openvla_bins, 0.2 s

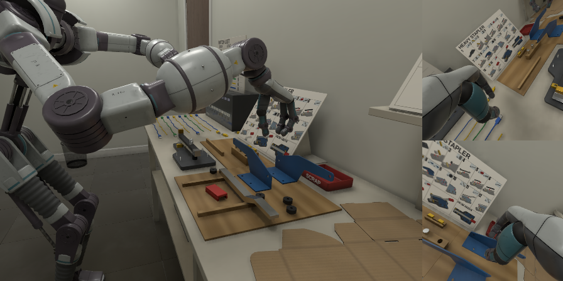R 197 -35 832, -1 95 30, 95 -9 31, 32, tips 21 31 153, 30 81 155, 6 85 155. L -79 -166 1304, 0 95 30, -99 -4 11, 13, tips 22 -35 153, 23 -82 155, 8 -54 93. Camera 385, 0 -96 -30

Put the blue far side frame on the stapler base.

141 136 125 128 128 128 54 128 127 128 128 125 128 128 127 128 128 128 128 128 128 128 28 128 128 128 128 128 128 128 128 128
